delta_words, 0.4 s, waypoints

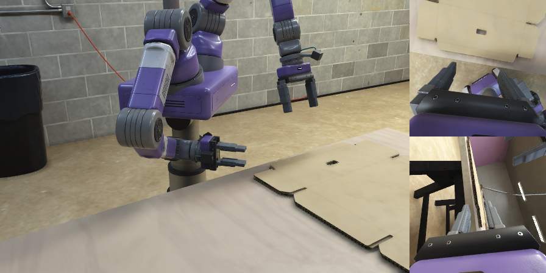R 99 452 1026, 95 0 -31, 0 -100 0, 36. L 281 318 1089, 18 94 -30, -86 0 -51, 94. Camera 1267, -1 35 94, 100 2 0

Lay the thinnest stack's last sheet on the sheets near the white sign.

R right 0 L up 5 away 2 tipaway 0
